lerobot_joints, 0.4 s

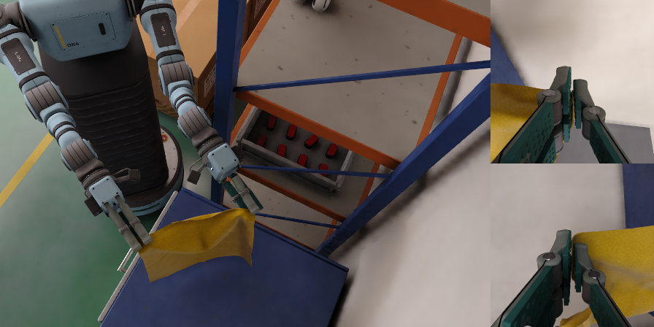R joints 86 -16 32 5 -36 85, 753 8 1415, 93 33 -14, -13 -4 -99, 2. L joints 83 -2 44 -25 -50 109, 759 259 1428, 94 29 -17, 17 5 98, 2. Torso joints 484. Camera 1025 68 2367, -36 21 -91, 33 94 8
{"right_j1.pos": 86.1, "right_j2.pos": -16.4, "right_j3.pos": 31.8, "right_j4.pos": 5.0, "right_j5.pos": -36.3, "right_j6.pos": 84.6, "right_grip.pos": 1, "left_j1.pos": 83.4, "left_j2.pos": -2.2, "left_j3.pos": 43.7, "left_j4.pos": -24.8, "left_j5.pos": -50.3, "left_j6.pos": 109.5, "left_grip.pos": 1, "t1.pos": 483.5}

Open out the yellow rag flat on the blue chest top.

{"right_j1.pos": 85.7, "right_j2.pos": -16.2, "right_j3.pos": 32.3, "right_j4.pos": 5.3, "right_j5.pos": -36.4, "right_j6.pos": 84.1, "right_grip.pos": 0, "left_j1.pos": 83.5, "left_j2.pos": -2.3, "left_j3.pos": 43.0, "left_j4.pos": -25.7, "left_j5.pos": -50.0, "left_j6.pos": 110.3, "left_grip.pos": 0, "t1.pos": 483.5}
